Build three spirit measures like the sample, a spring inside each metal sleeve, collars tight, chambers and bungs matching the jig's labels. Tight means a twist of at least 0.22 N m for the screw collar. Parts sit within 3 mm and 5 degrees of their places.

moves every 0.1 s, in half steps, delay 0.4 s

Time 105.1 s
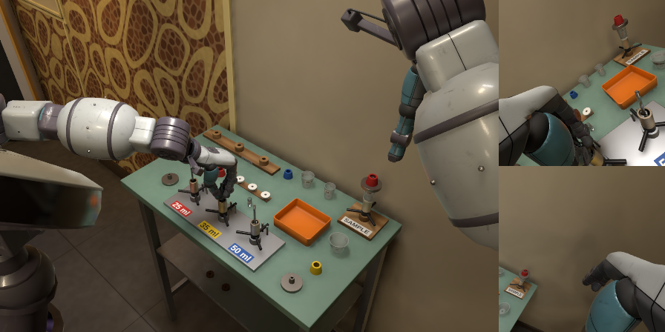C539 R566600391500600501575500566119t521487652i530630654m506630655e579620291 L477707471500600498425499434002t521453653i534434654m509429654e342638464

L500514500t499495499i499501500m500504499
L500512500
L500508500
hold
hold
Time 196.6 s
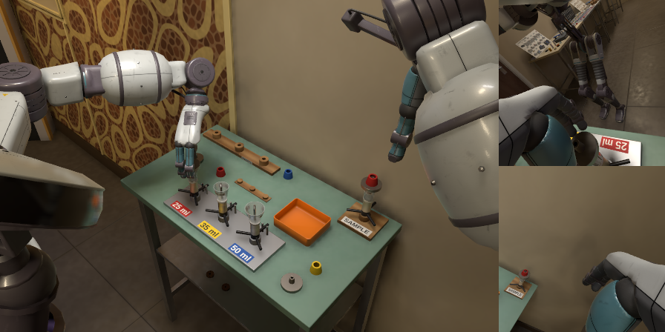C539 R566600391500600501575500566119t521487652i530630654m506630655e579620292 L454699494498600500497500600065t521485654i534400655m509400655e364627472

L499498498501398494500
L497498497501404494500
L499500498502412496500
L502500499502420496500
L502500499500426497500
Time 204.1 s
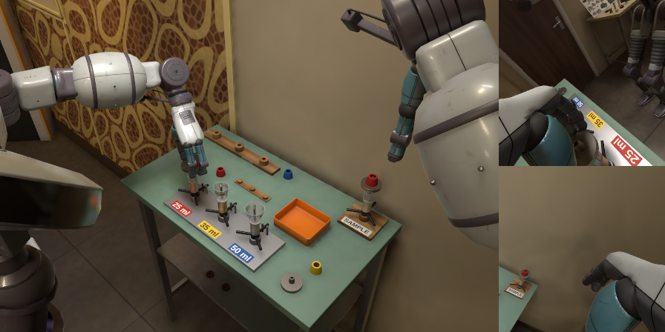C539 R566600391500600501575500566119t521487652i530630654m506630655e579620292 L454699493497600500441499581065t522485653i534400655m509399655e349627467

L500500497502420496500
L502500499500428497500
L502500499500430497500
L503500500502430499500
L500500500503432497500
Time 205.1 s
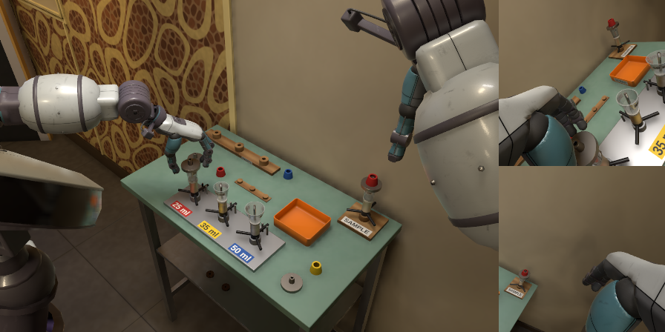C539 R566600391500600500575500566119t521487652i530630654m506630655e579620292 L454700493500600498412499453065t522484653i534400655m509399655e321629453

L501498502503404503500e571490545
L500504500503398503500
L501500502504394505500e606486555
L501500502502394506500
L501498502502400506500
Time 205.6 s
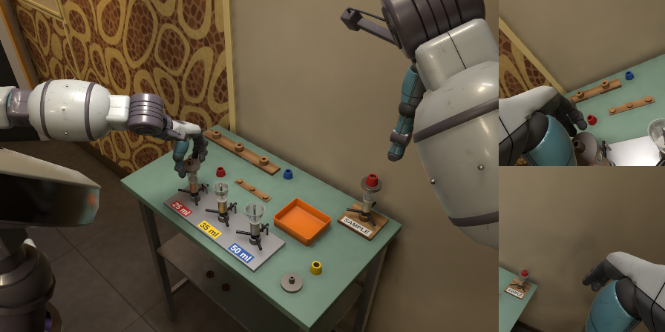C539 R566600391500600501575500566119t521487652i530630654m506630655e579619291 L454699493501600497463498407065t522484653i534400655m509399655e327628456

L500500500501416504500e592496533
L502500499501440504500
L499498498501470504500
L499498498501490504500
hold
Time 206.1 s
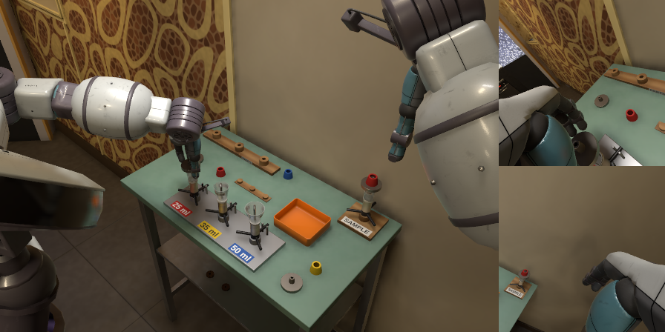C539 R566600391500600500575500566119t521487652i530630654m506630655e579620292 L454700494501600499549498413065t522484653i534400655m509399655e351627468

Lt500496500i500503500m500503500
Lt500493500i500506500m500507500
Lt500490500i500509500m500510500
Lt500489500i500511500m500511500
Lt500498500i500501500m500502500
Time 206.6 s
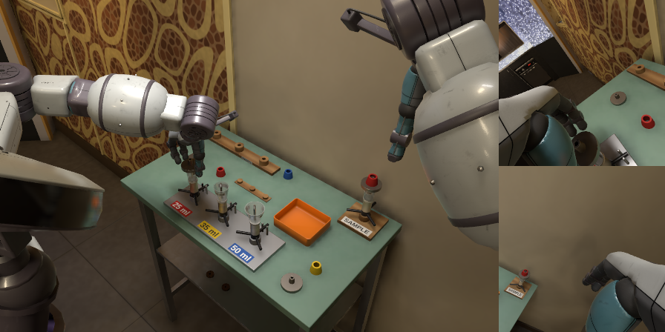C539 R566600391500600501575500566119t521487652i530630654m506630655e580620292 L453700493499600500565500424065t522484653i534400655m509399655e359626471

Lt501489498i499503499m500504498
Lt501477495i499508498m500509496
Lt502471492i498513497m500513495
Lt502473494
Lt502472493i498516497m499517495
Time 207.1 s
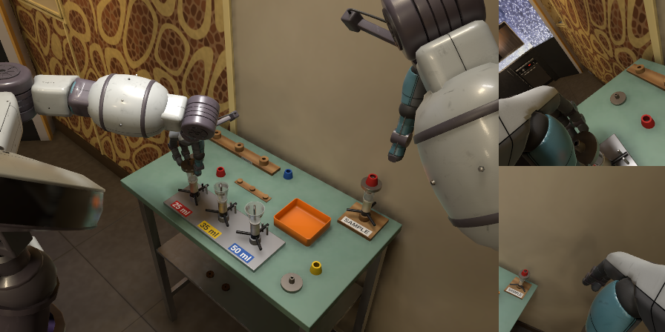C539 R566600391500600501575500566119t521487652i530630654m506630655e580620292 L454700493499600500565500424050t522478654i534408655m509408655e359626471

hold
Lt502471493m499516496
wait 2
L501500502500516500500
L501500502500536500500
L500500500499568498500
L497500500499596498500e403498464
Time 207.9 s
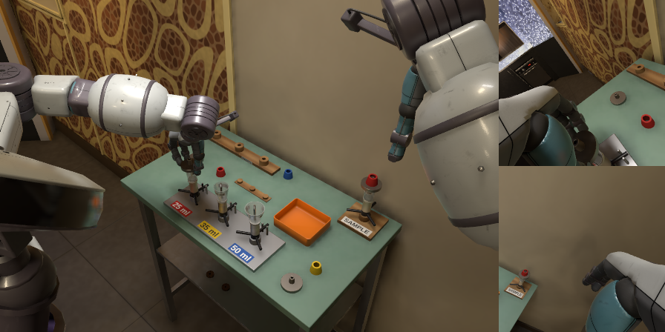C539 R566600391500600501575500566119t521487652i530630654m506630655e580620292 L454700493499600499565500424047t522475653i534408654m508408654e359626471

L497498500499612498500
L499498498499616496500
L499498498499610496500
L499498498499602496500
L499498498499592496500
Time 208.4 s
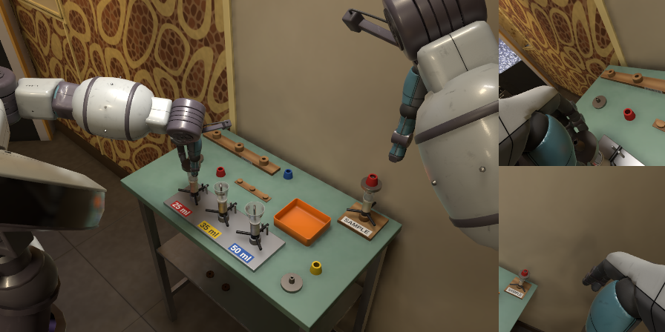C539 R566600391500600501575500566119t521487652i530630654m506630655e580620292 L454700494498600499528499404047t522475653i534408654m508408655e348626467

L499498498498584494500
L497498500497576497500
L497498500497572497500
L497498500497570497500t500471492
L498498501497570497500
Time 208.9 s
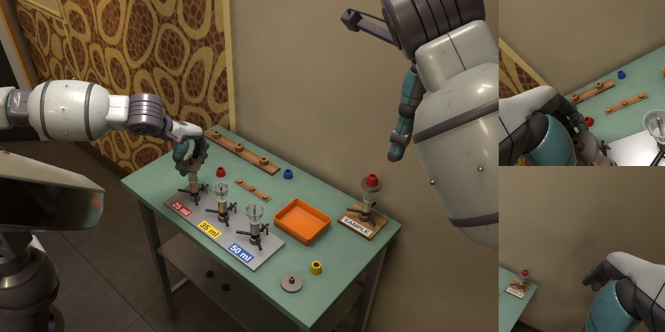C539 R566600391500600501575500566119t521487652i530630654m506630655e580620292 L454700493498600499441498419047t522475653i534408654m508408655e326629455

L498496501499568498500
L500496500498570501500e526490522
L500496500498572501500
L501496502498576501500
L498502501497582503500
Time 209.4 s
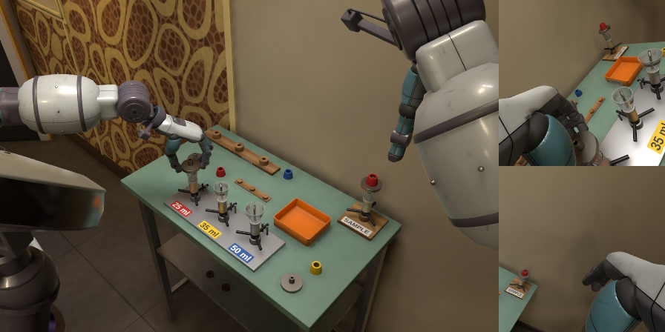C539 R566600391500600501575500566119t521487652i530630654m506630655e580620292 L454700493500600500404500470047t521475653i534408654m508408655e321629452

L498500501497592503500
L500498503498598501500e588492547
L501498502500602503500
L503496503500600503500
L503498500499594506500e600496539
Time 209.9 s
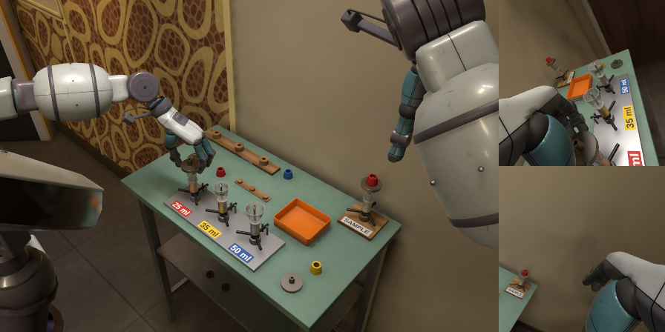C539 R566600391500600501575500566119t521487652i530630654m506630655e579620292 L454699493500600500406500534047t521475653i534409654m508408655e330628458

L501498502499586506500
L501498502501580504500e580490525
L501498502500576503500
L501498502501576504500
L502500499503574503500e557494513
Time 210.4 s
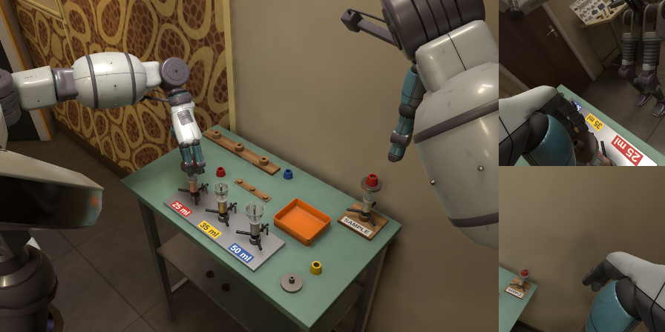C539 R566600391500600500575500566119t521487652i530630654m506630655e579620292 L454699493501600499463501593047t521475653i534409654m508408655e352627468

L502498499503568503500
L502498499503560503500t501482497i499509499m500509498
L500498500501546502500t500497500i500502500m500502500
L500498500501530502500t500501500i500499500m500499500
hold
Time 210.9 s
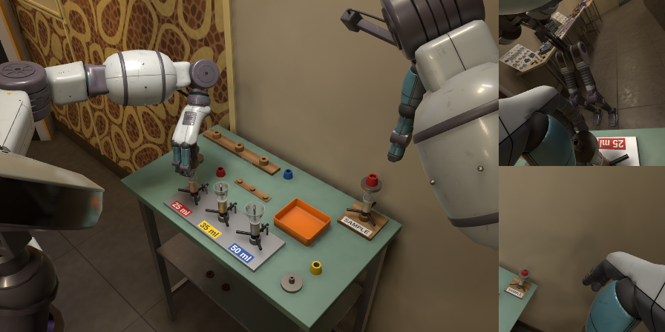C539 R566600391500600500575500566119t521487652i530630654m506630655e580620292 L454700494501600499529501596047t521475653i534409654m508408655e368626473

L502498499501504502500t500500499i500499500m500499500
L500498500i500499500m500499500
Lt500503500i500496500m500496500
Lt500508500i500492500m500492499
L500500500500498500500m501494499
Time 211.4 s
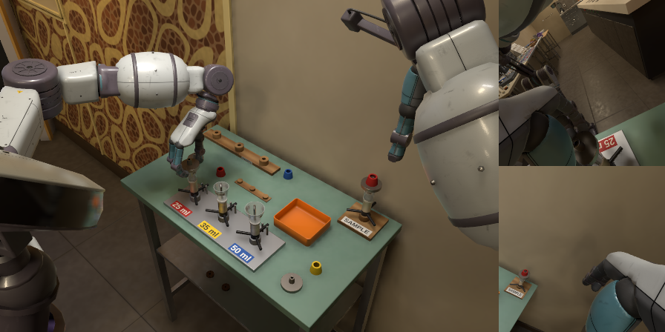C539 R566600391500600500575500566119t521487652i530630654m506630655e580620292 L454700494500600499559501580051t521478653i534407655m508407655e374626474

L500502500500480500500t500504500i500497500e497494500
L500502500500456500500m501500500
L498500501500426500500
L497502500500406500500e439508488
L497500503500396500500
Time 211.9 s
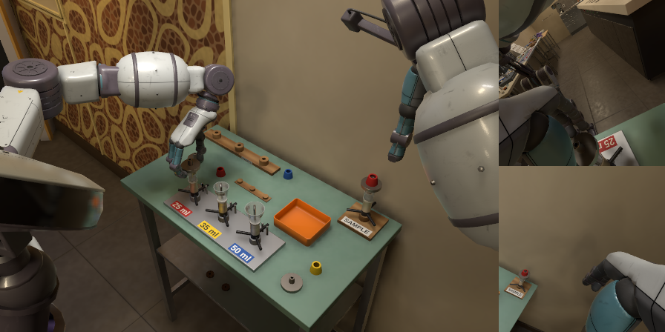C539 R566600391500600501575500566119t521487652i530630654m506630655e580620292 L454699494500600499559501581064t521484653i534400655m508400654e374625474

L498498501500394497500
L497498500500394497500e399504469
L496498498500392497500
L497498497500392497500
L497500497501394494500
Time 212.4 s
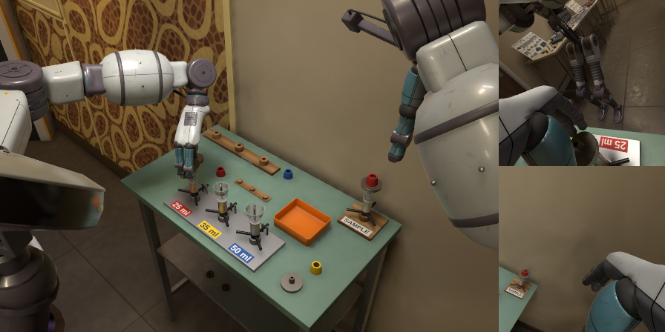C539 R566600391500600501575500566119t521487652i530630654m506630655e580620292 L454700494498600500509500600065t521485653i534400655m509400654e363626472

L499498498501400494500
L499498498502406496500
L499500498502414496500
L502500499502422496500
L502500499500428497500
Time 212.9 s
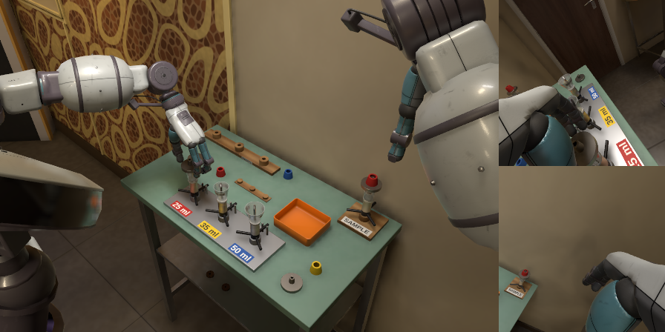C539 R566600391500600501575500566119t521487652i530630654m506630655e579620292 L454700493497600499420498560065t521485653i534400655m509400654e339628463

L502500499500430497500
L502500499502430499500
L500500500503430497500
L501500502503430497500
L501500502502428499500
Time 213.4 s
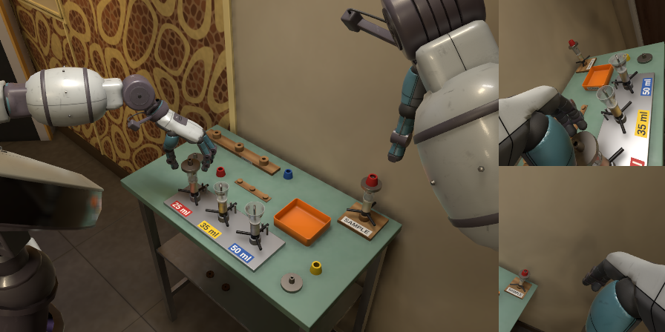C539 R566600391500600501575500566119t521487652i530630654m506630655e579620292 L454700493498600498400498491065t521485653i534400655m509400654e324629454

L503500500501426502500
L503500500501420502500e537492529
L503500500503412503500
L501498502503400503500
L501500502503394503500
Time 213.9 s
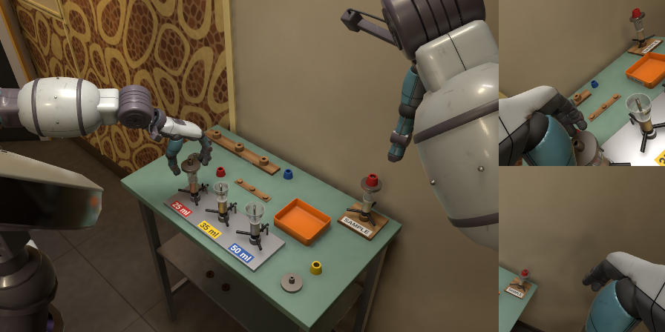C539 R566600391500600501575500566119t521487652i530630654m506630655e579620292 L454700493500600497423498436065t521485653i534400655m509400654e322629453

L500502500503394503500e606490553
L500500500502394506500
L500500500502402506500e609490544
L500502500502418506500
L500498500502442506500
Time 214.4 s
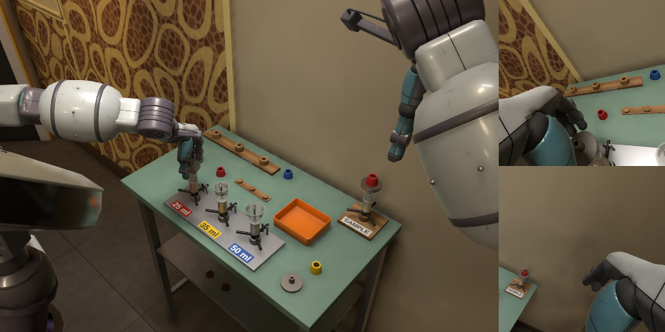C539 R566600391500600500575500566119t521487652i530630654m506630655e580620292 L454700493501600497491497400065t521485653i534400655m509400654e336627461

L500494500501470504500
hold
L499502498
hold
hold
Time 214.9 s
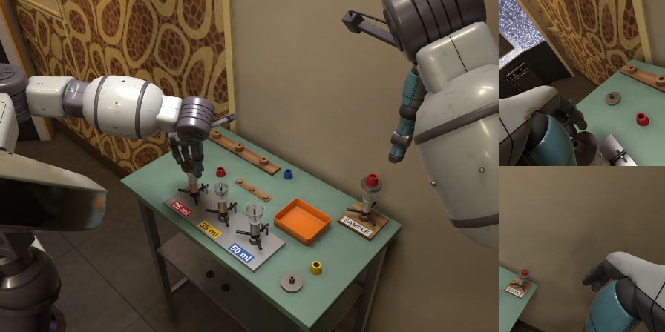C539 R567600391500600500575500566119t521487652i530630654m506630655e580620292 L454700493501600499562499422065t521485653i534400655m509400654e357626470

hold
L501500502
L501500502499502498500t500498500i500502500m500501500
Lt500494500i500505500m500505500
Lt500491500i500508500m500508500
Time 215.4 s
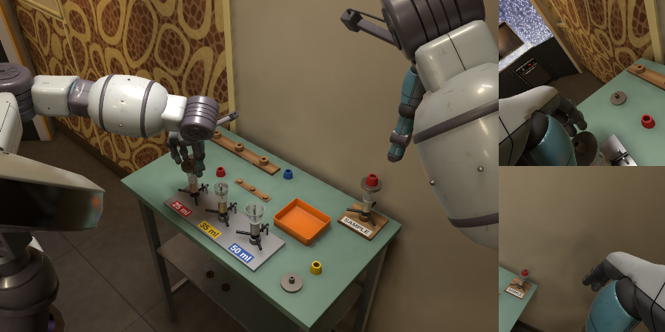C539 R566600391500600501575500566119t521487652i530630654m506630655e580620292 L454700493499600500565500424065t521485653i534400655m509400654e359626471

Lt500489500i500510500m500511500
Lt500499500i500502500m500502500
Lt501493499i499503499m500502499
Lt502482497i499507499m500506498
Lt503471493i499513497m499512496
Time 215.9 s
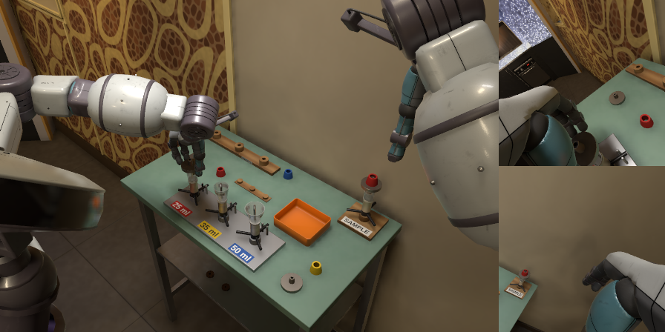C539 R566600391500600501575500566119t521487652i530630654m506630655e580620292 L454700494500600499564499424056t521480653i534404655m509404654e359626471

Lt502473494i499514498
Lt502472494i498517497m499514497
Lm500514497
hold
Lm500513496
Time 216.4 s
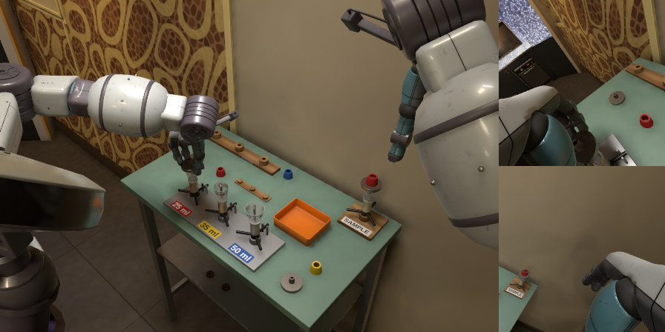C539 R566600391500600501575500566119t521487652i530630654m506630655e580620292 L454700494500600499564499424048t522475653i534407655m509408654e359626471

hold
L500500500500510500500
L500500500500528500500
L498500501500548500500e454494486
L498500501500564500500
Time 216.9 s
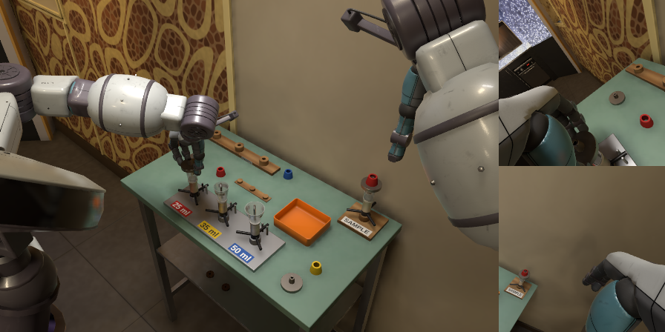C539 R566600391500600501575500566119t521487652i530630654m506630655e580620292 L454700494500600499564499424047t521476653i534408655m509409654e359626471

L500500500499572498500
L500500500500576497500
L500498500500576497500
L499498498500576497500e421500461
L499498498499576496500
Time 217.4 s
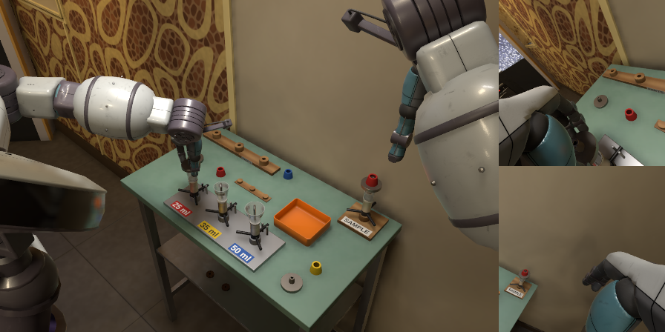C539 R566600391500600501575500566119t521487652i530630654m506630655e580620292 L454700494499600499534499406047t521476653i534408655m509409654e352626468

L499498498499576496500
L497498500499576496500
L498498501499574496500
L498498501499574496500
L498498501499576498500
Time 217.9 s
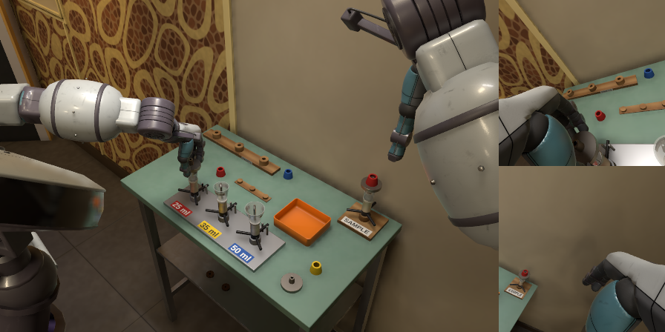C539 R566600391500600501575500566119t521487652i530630654m506630655e580620292 L454700493499600498469498405047t521476653i534408655m509409654e333627460

L499498498499574498500
L500498500497570497500
L498498501497568497500
L498498501499570498500
L498496501499568498500t501471493
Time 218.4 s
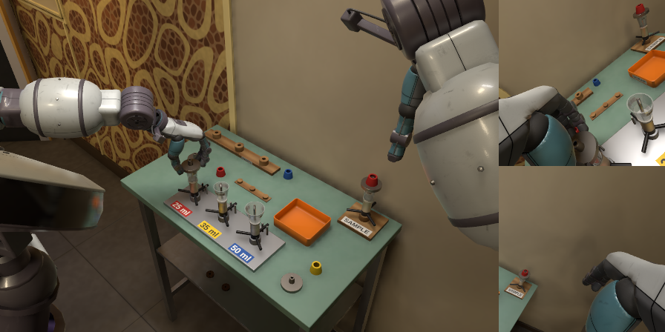C539 R566600391500600501575500566119t521487652i530630654m506630655e580620292 L454700493498600499417498444047t521476653i534408655m509409654e322629453

L500496500499566498500
L501496502497560500500e532490523
L501496502498556501500
L501496502498552501500
L500500500498548501500
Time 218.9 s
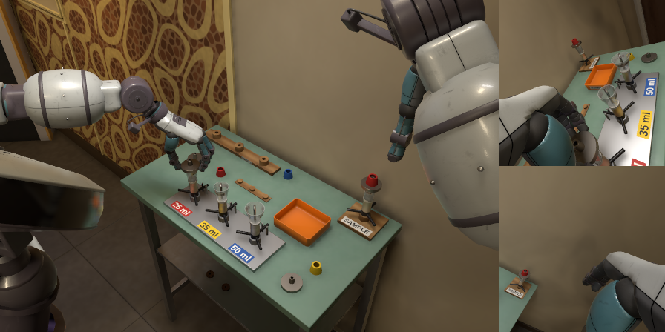C539 R566600391500600501575500566119t521487652i530630654m506630655e580620292 L454700493500600500400500500047t521476653i534408655m509409654e324629454

L501498502498546501500
L501498502500546500500
L500498500501546502500
L500498500500546503500e543492521
L500498500500546503500t495471492m501511497
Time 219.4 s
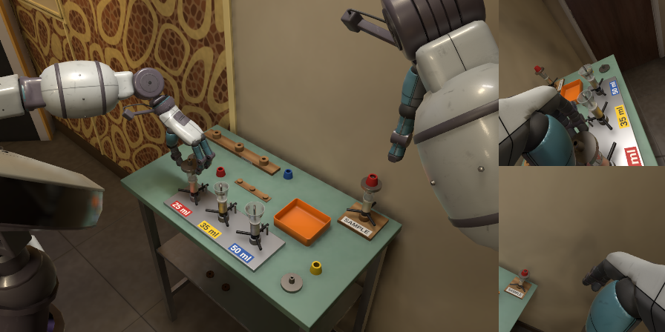C539 R566600391500600500575500566119t521487652i530630654m506630655e580620292 L454700493500600499410501544047t521476653i534408655m509409654e332628459

L500498500498546501500
L499500498500494500500t491471492m501508497
hold
Lt488471492m501508498
hold
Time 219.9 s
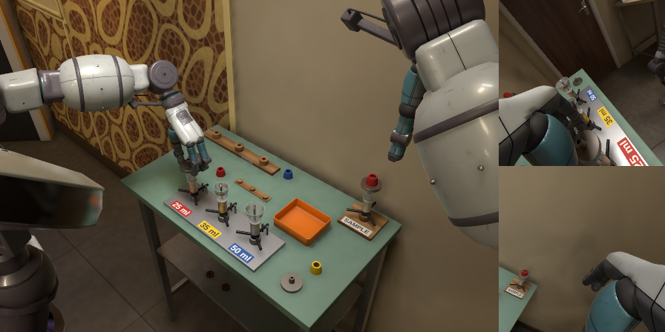C539 R566600391500600500575500566119t521487652i530630654m506630655e579620292 L454700494500600499433500574046t528476653i533407655m508412653e342627464

hold
Lt495479495i499513498m501508498
L502498499t498493499i500504500m500503500
Lt500501500i500499500m500499500
hold
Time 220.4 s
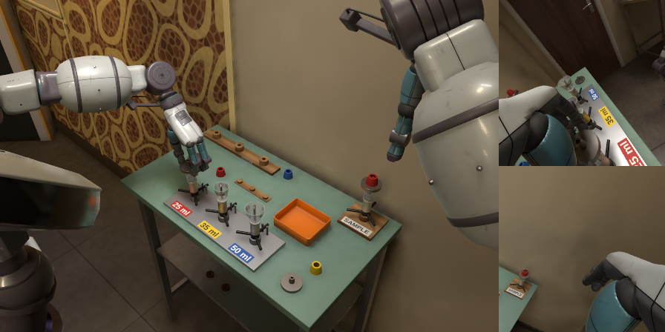C539 R566600391500600501575500566119t521487652i530630654m506630655e579620292 L453700494500600499428501569046t524475653i534407655m508411654e341627464

Lt499500500i500499500m500499500
Lt499500500m500499500
Lt499502500i500497500m500497500
Lt498506500i500494500m501492500
Lt497509500i500494500m501490500
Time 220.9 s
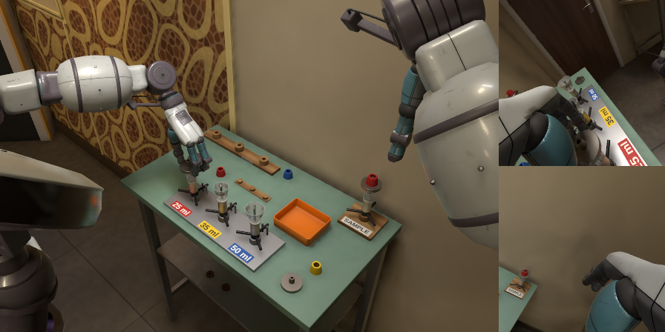C539 R566600391500600501575500566119t521487652i530630654m506630655e579620292 L454700494500600499428501570050t525477653i534405655m507409654e341627464

Lt497506499i500497499m501493500
Lt498502499m501498500
Lt499499500
hold
hold
L498474501500498500500
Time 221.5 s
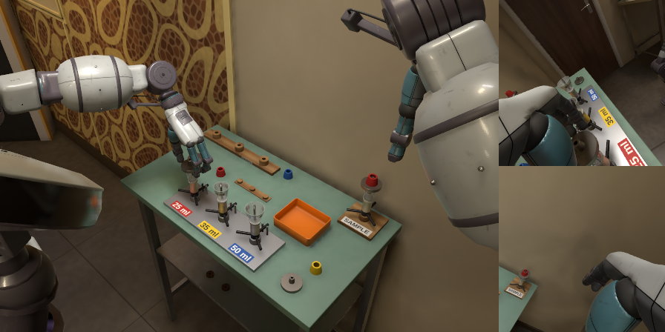C539 R566600391500600501575500566119t521487652i530630654m506630655e579620292 L454700494500600499429501570066t522485653i534399655m508399654e341627464

L499448506500496500500
L498434520500484500500
L495444535500472500500
L493464545500464500500i500501500
L494486549500462500500t500499500i500502500m500501500
L494502549500460500500t500497500e488496495
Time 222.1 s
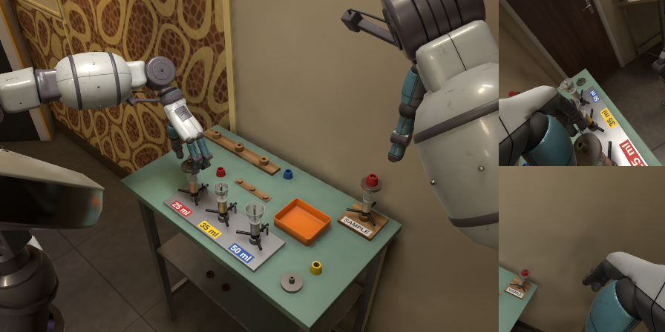C539 R566600391500600500575500566119t521487652i530630654m506630655e579620292 L454697494500600500428500569065t522484653i534399654m509400654e340627464

L494508549500460500500t500499500e486494493
L494512546500462500500t500496500i500504500m500504500
L493518548500462500500t500494500i500507500m500506500
L494522549502460499500t500491500i500509500m500509500
L494524549502460499500t500490500i500505500m500505500
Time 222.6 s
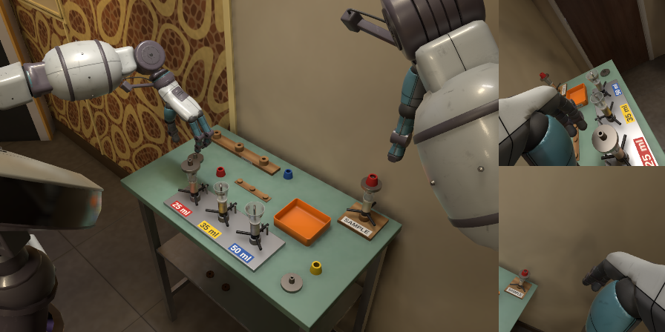C539 R566600391500600501575500566119t521487652i530630654m506630655e579620292 L452687505500600499411500545063t522484653i534401654m509400654e337626462

L493526548502462499500t500490500i500505500m500506500
L493528548503462500500t500491500i500505500m500506500
L495532548503462500500t499497500i500508500m500508500
L495534548500462500500t499496500i500504500m500505500
L495536548500462500500t500497500i500504500m500505500
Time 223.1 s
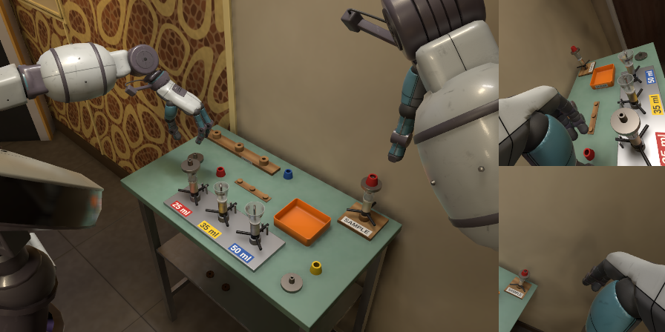C539 R566600391500600501575500566119t521487652i530630654m506630655e579620292 L451691517500600498401500512045t522475653i534409654m509409654e335626461

L495536548503460500500t500498499i500501500m500501500
L494538546503460500500t501489497i499506499m500505498
L493540548503462500500t500499500i500502500m500502500e509498505
L494544549502462499500t500498500i500501500m500502500
L495546548502462499500t501492498i500503499m500504499
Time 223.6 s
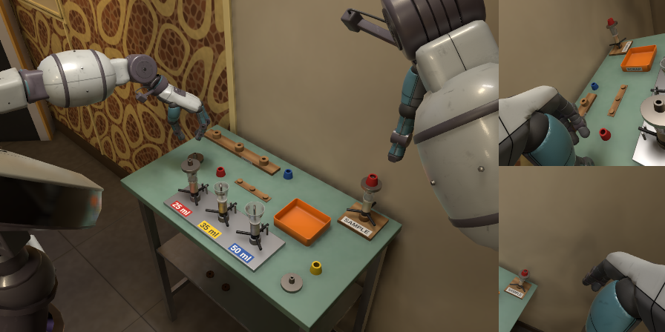C539 R566600391500600501575500566119t521487652i530630654m506630655e579620292 L450699529500600498402499479029t521466654i534417654m509417654e335627461

L495546541501466502500t500501500i500499500m500499500
L497542534501472502500t500504501i500500501m500499501
L496536524503480500500t499507502
L497530515503488500500
L499518506501494502500
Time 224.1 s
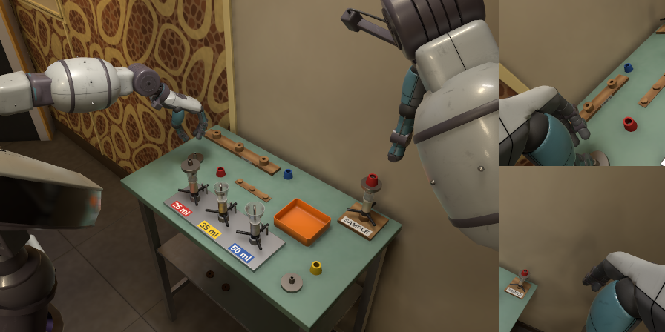C539 R566600391500600501575500566119t521487652i530630654m506630655e579620292 L449709542500600498415499448019t522460652i534420654m509421654e338628463

hold
L500502500
hold
hold
L503512495502500499500
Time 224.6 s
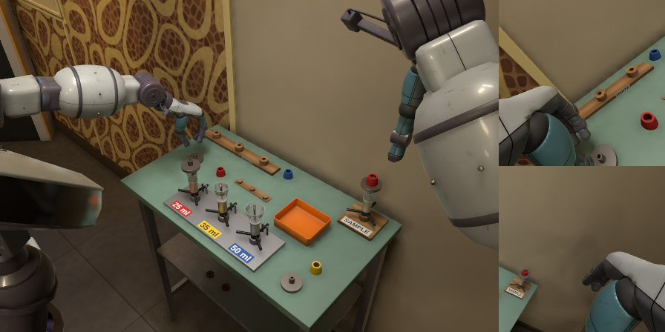C539 R566600391500600501575500566119t521487652i530630654m506630655e579620292 L448717547500600498424499435023t521463653i534420655m509420655e342629464

L507526489502498499500
R500500500 L505542488
L505546493e512502505
L500546497
L501534502
L500524500
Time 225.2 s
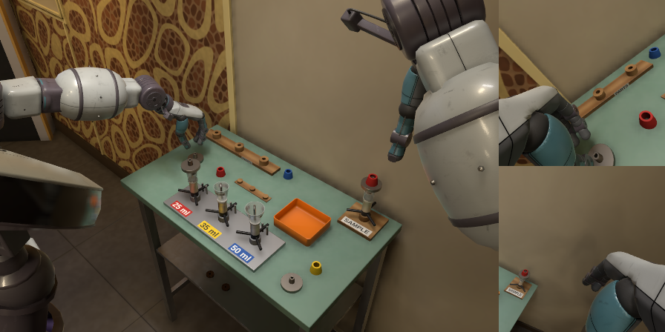C539 R566600391500600501575500566119t521487652i530630654m506630655e579620292 L448720546500600499425499434023t521464653i534420655m509420655e342630464

L500516500
hold
hold
L500500500
Lt500496500i500505500m500504500
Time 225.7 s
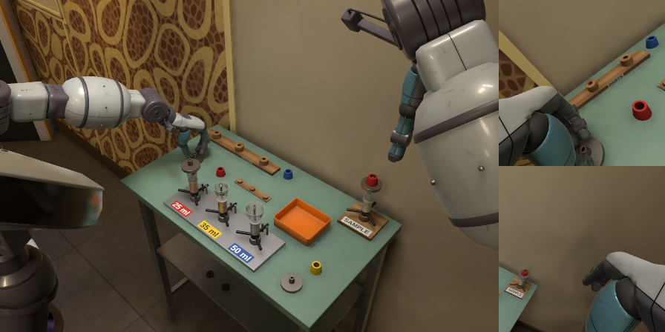C539 R566600391500600500575500566119t521487652i530630654m506630655e579620292 L449729545500600499425499434023t521464653i534420655m509420655e345631466

Lt500494500i500506500m500505500
Li500506500m500505500
Lt500495500i500506500m500506500
Lt500495500i500506500m500505500
Lt500495500i500507500m500506500
Lt500501500i500507500m500506500
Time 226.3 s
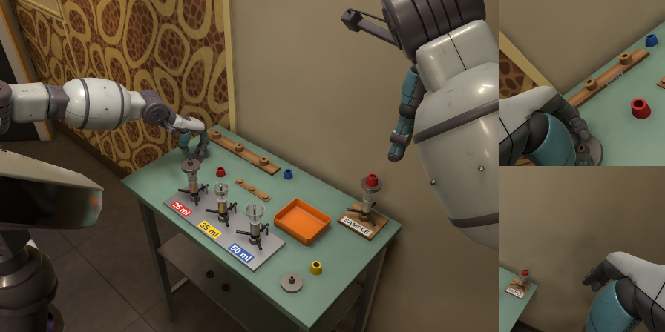C539 R566600391500600501575500566119t521487652i530630654m506630655e579620292 L449730545500600499425499434017t521461653i534424655m509423655e345631466

Li500502499m500506499
Lt500495498i499503498m500501498
Lt501490497m500500498
Lt500491498
hold
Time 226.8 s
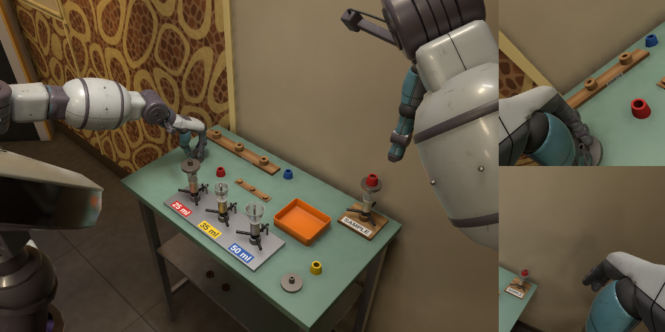C539 R566600391500600501575500566119t521487652i530630654m506630655e579620292 L449730545500600499425499434005t521456654i534432656m509431655e345631466

Li499503499
L500496500
L500474497
L504444492m499503499
L509414477500498500500i499504499
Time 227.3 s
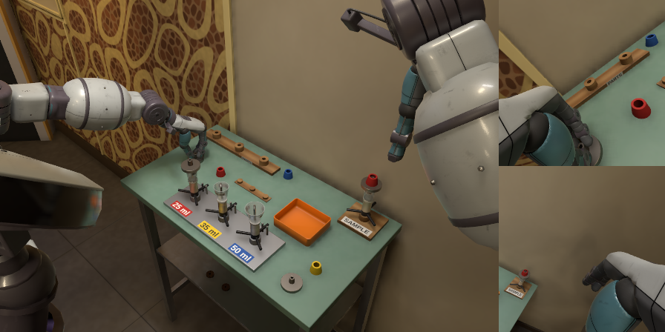C539 R566600391500600501575500566119t521487652i530630654m506630655e579620292 L449730545500600499425499434003t521455653i534432655m509430654e345631466

L517400458500496500500t501494498
L521400441500494500500t501493498m500503499
L529410429500492500500
L533422418498492501500
L537430413498492501500e482484491
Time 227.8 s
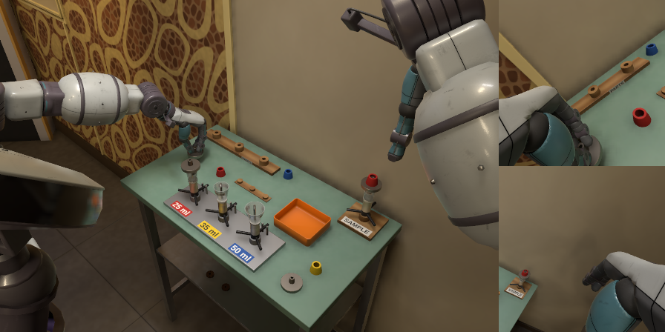C539 R566600391500600500575500566119t521487652i530630654m506630655e579620292 L450721543500600499425500434003t521455653i534432655m509431654e341629464

L539440406498492501500e491484495
L541446402498490501500
L541454396498490501500
L543458395497490500500
L544466393497490500500
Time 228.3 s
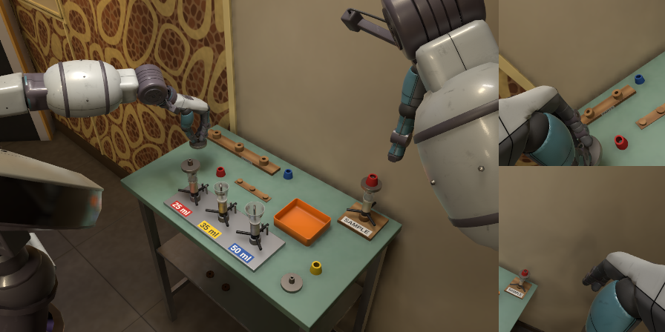C539 R566600391500600500575500566119t521487652i530630654m506630655e579620292 L456699525500600500430500429003t521454653i533433655m509431654e334626460

L544472393498490501500
L546482392498490501500e537482519
L544490393498490501500e546480521
L539502406498492501500e543484521
L531514425498494501500
